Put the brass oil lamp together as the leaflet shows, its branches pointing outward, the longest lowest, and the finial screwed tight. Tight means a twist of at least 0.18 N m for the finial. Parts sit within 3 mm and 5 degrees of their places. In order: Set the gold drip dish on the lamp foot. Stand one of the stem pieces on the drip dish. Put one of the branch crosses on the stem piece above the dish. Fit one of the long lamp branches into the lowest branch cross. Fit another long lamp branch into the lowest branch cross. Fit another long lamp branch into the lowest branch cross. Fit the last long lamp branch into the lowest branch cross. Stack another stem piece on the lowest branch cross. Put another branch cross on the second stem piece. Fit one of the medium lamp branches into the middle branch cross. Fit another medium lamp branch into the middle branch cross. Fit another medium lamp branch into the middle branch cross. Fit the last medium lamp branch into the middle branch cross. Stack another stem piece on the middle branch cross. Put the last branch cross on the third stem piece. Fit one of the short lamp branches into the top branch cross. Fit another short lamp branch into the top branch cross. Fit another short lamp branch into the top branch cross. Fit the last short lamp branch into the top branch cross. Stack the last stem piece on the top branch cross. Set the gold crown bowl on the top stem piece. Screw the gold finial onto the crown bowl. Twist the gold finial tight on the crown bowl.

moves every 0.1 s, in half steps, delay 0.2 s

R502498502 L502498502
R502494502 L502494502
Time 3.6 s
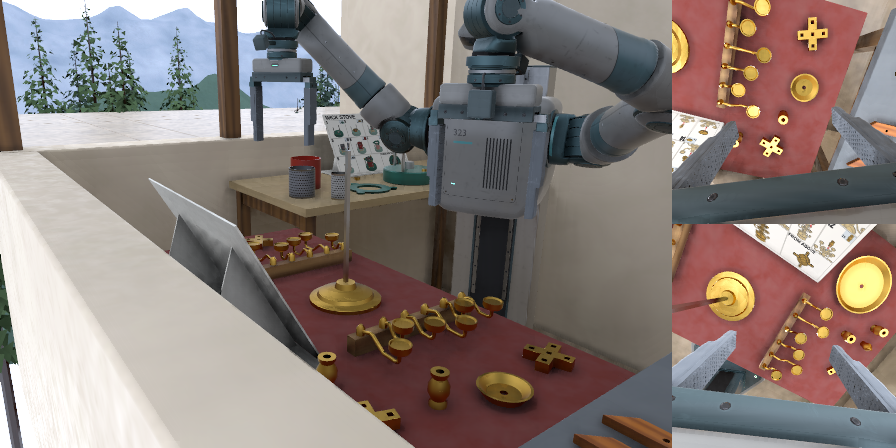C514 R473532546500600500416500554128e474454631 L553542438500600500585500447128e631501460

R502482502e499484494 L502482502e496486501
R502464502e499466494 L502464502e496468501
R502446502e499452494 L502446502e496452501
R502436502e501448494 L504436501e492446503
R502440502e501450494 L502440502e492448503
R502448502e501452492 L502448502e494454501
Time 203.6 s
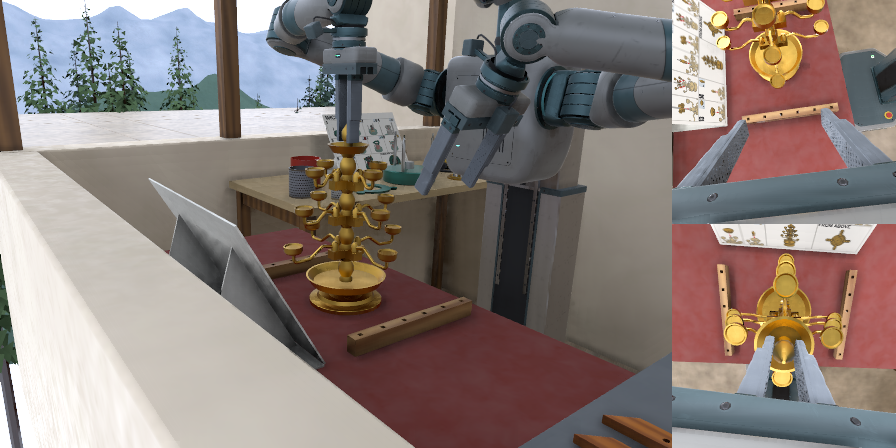C514 R507527518501600500470500595028e475467597 L546540468472588540581499558100e649493432

R504500499500630500500e515462506
R504500499500630500500
R504500499500630500500
R504500499500632500500
R504500497500632500500e523458503
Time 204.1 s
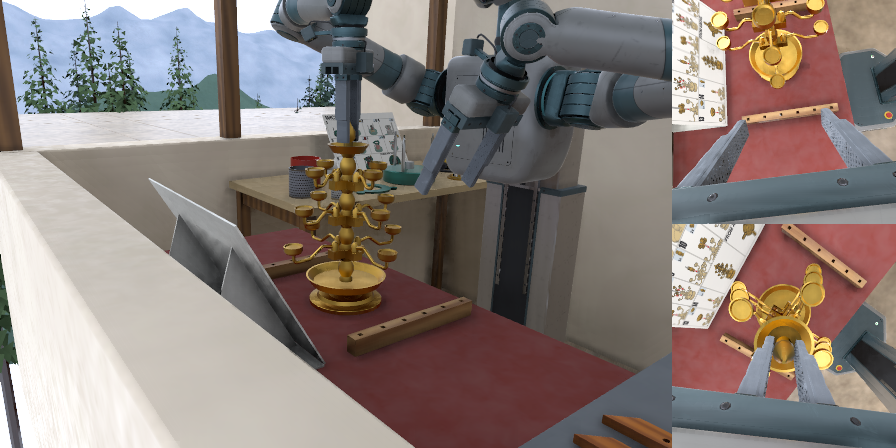C514 R507527519500600500567500574028e478459599 L546540468472588540581499558100e649493432

R502500498498630500500
R502500498498630500500
R502500498498630502500
R502500498500632502500e534452497
R500500498500632502500
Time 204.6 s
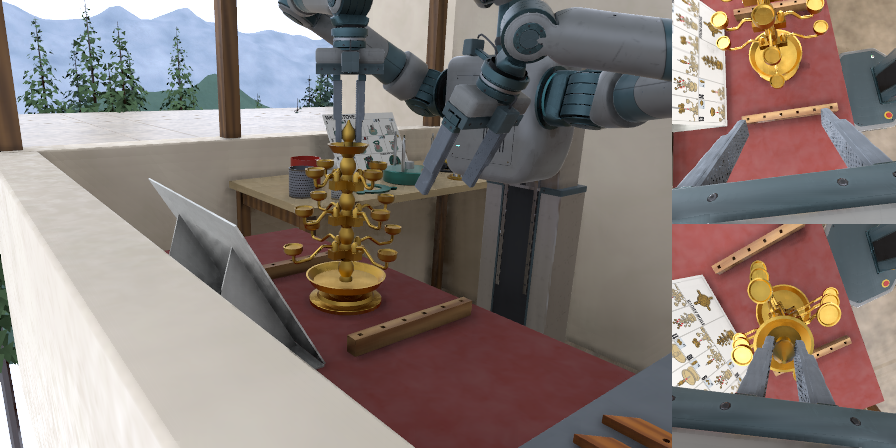C514 R508527519500600500598500481028e483449600 L546540468472588540581499558100e649493432

R500500498500632500500
R500500498498630502500e544452493
R500500498498630502500 L500498502
R500500498500632502500
R500500498500632502500
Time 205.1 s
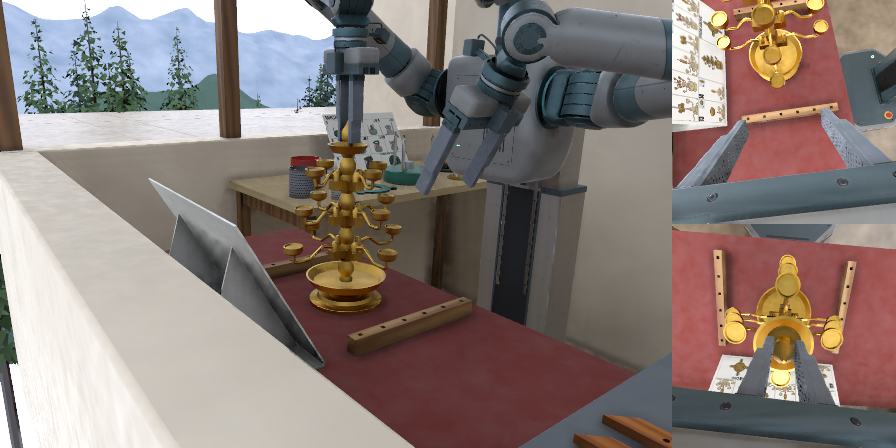C514 R508527519500600500543500410028e490440600 L546540468472588540581499558100e649493432

R498500500500632502500e560452483
R498500500500630502500
R500500500500630502500
R500498500500620502500
R500498500500582500500
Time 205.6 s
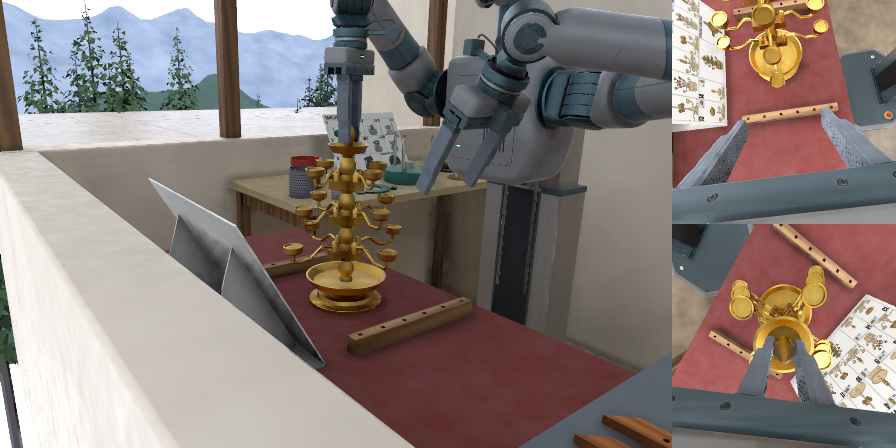C514 R508528518500600500444500417028e502429598 L547540468472588540581499558100e649493432

R500498502500528500514
R500498502500460500511
R500500502500408500500
R501500504500378500500
R499498504498370500500
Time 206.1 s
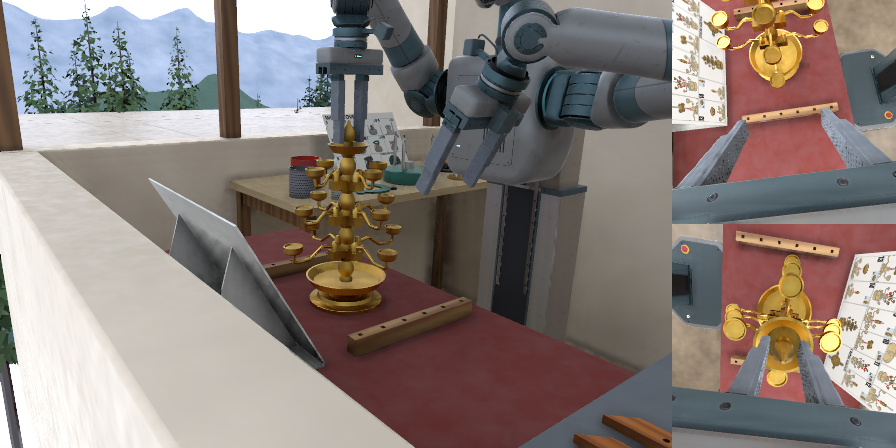C514 R508528518500600501429500429039e506426597 L546540468472588540581499558100e649493432

R501498504498370500500
R500498502500370500500e446550504
R502500502500370500500
R500498502500368500500
R500500502500368500500
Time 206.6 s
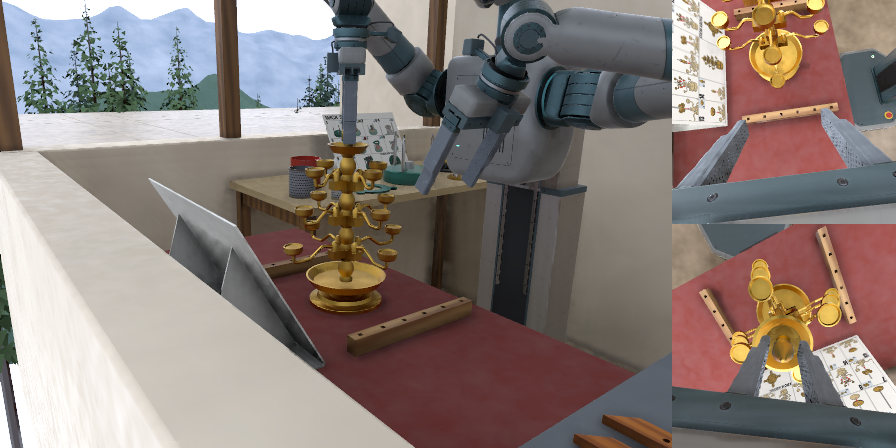C514 R508528518499600500524500403039e493437599 L546540468472588540581500558100e649493432

R501498504500370500500e460550500
R501500504500370500500
R501498504500370500500
R500500502500370498500e469550495
R500498502500370498500
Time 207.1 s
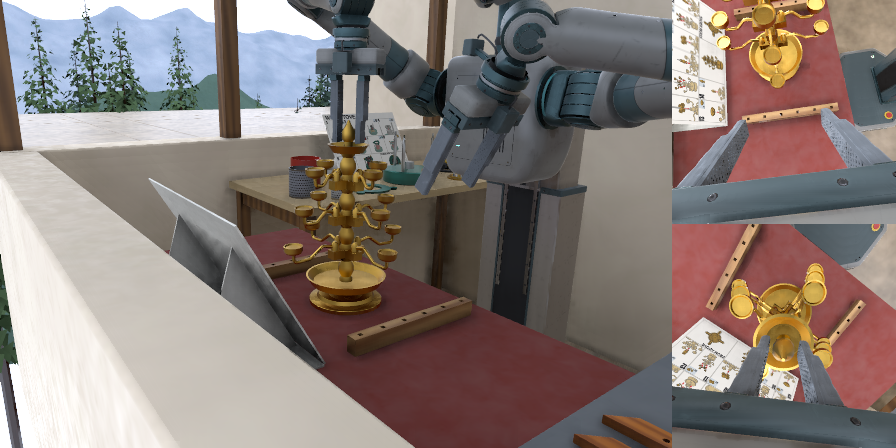C514 R508528518499600500596501471039e484448600 L546540468472588540581499558100e649493432

R501498504500368500500
R501498504500368500500
R503500504500370500500e480544491
R502500502500370500500
R500500502500370500500
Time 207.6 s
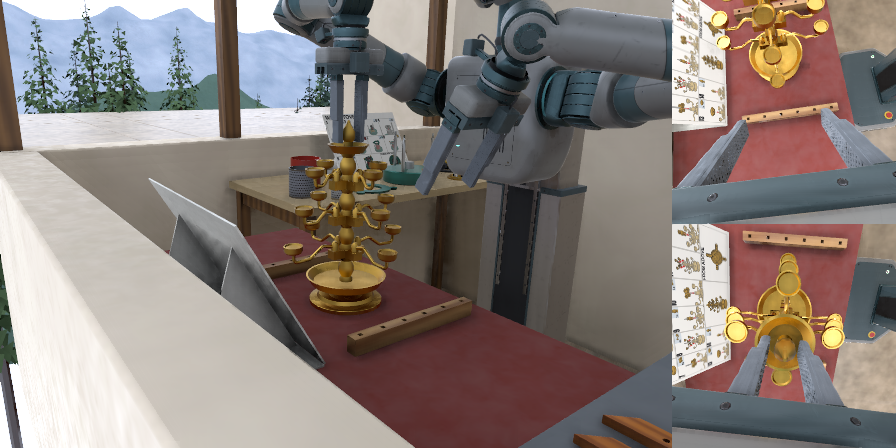C514 R508528518500600500574500568039e478459598 L546540468472588540581499558100e649493432

R501498504500368500500e484542488
R501498504500368500500
R501498504500368500500
R501500504500370500500e492534487
R501500504500370500500
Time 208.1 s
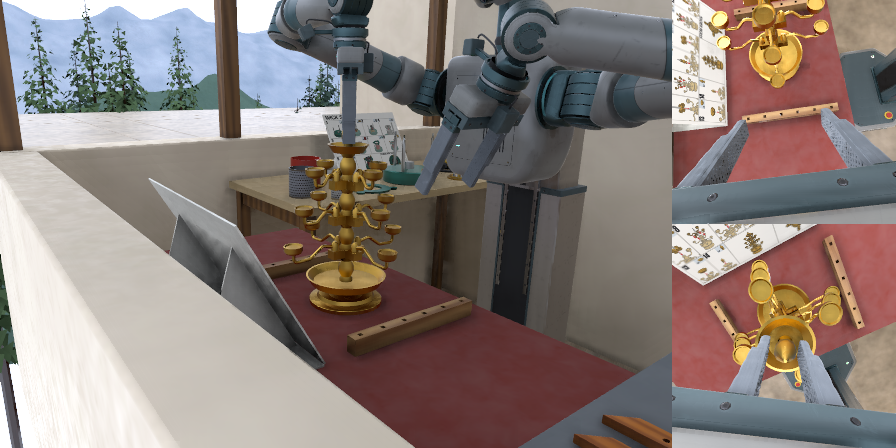C514 R508527518500600500489500599039e475466597 L546540468472588540581499558100e649493432

R500498502500370500500
R503498504500368500500
R500498502500368500500
R501500504500380500500e498524486
R501500504500420502500
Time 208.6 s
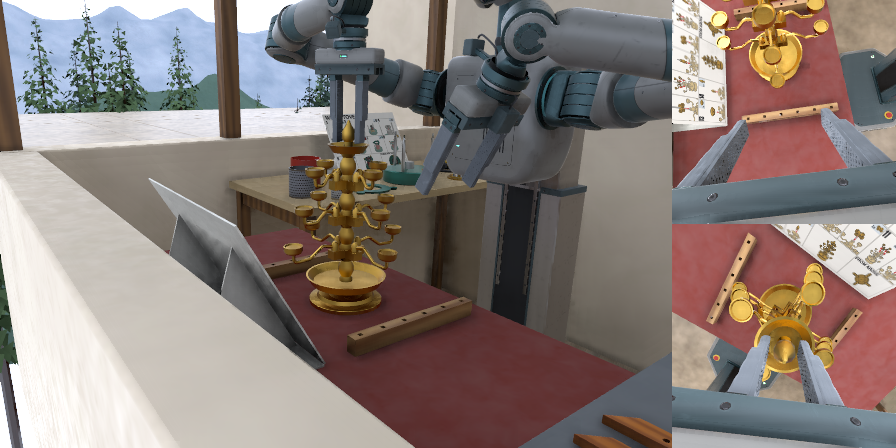C514 R508528518501600500405500532039e473475594 L546540468472588540581499558100e649493432

hold
hold
R500498502500498500500
hold
hold
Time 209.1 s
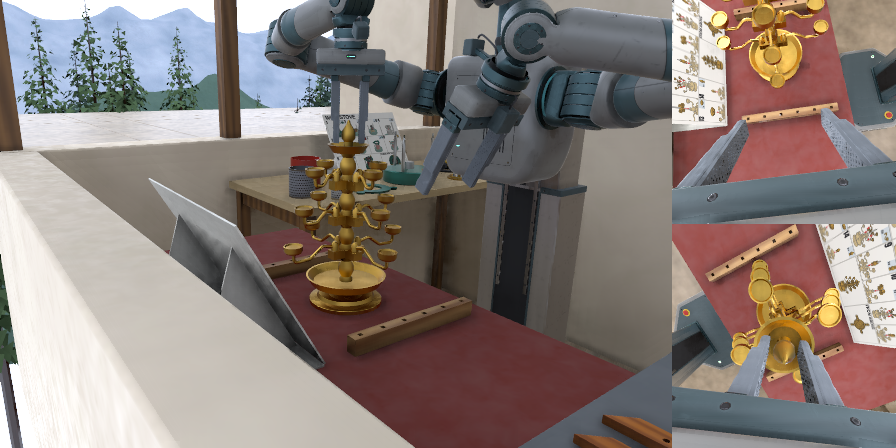C514 R508528518500600501400500497039e473477594 L546540468472588540581499558100e649493432

R501498504500502500478
hold
hold
hold
R501498504500508500500
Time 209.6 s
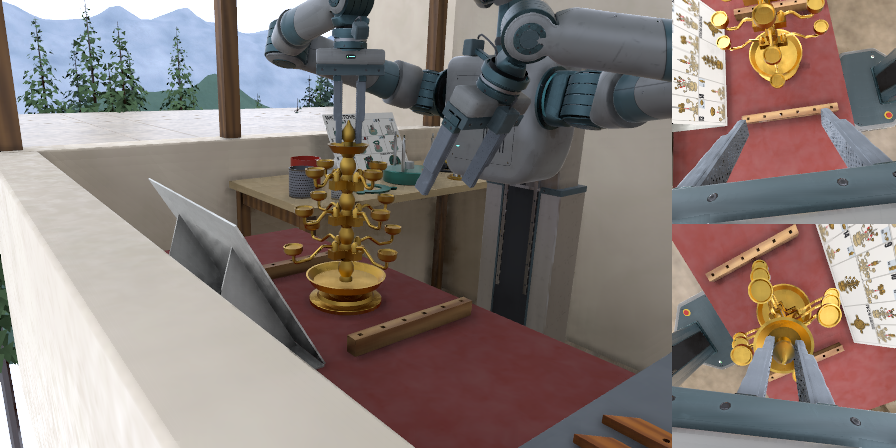C514 R508528518500600501400500497027e473477594 L546540468472588540581499558100e649493432

R501498504500546500500
R501498504500584500500
R501498504500610500500
R503498504500616500500
R503498504500618500500e507472507
R503498504500620500500
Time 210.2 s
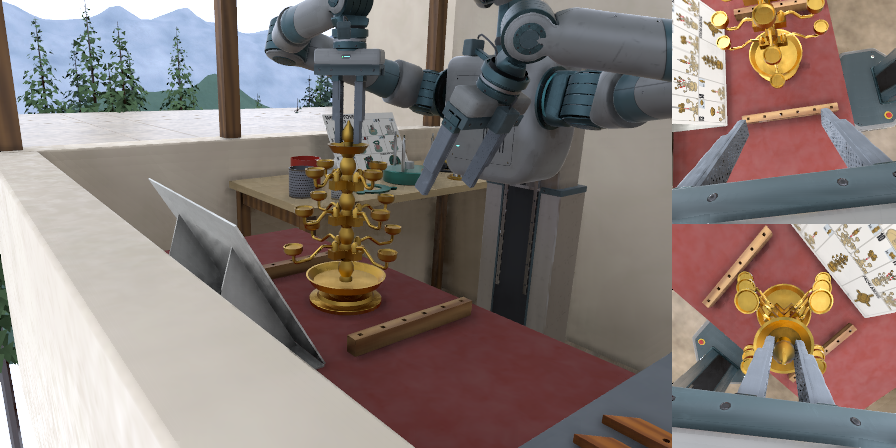C514 R507528518500600501412500547027e473473595 L546540468472588540581499558100e649493432

R505498503500620500500
R504498501500620500500
R504498501500618500500e511468504
R504498501500618500500
R504498501500618500500
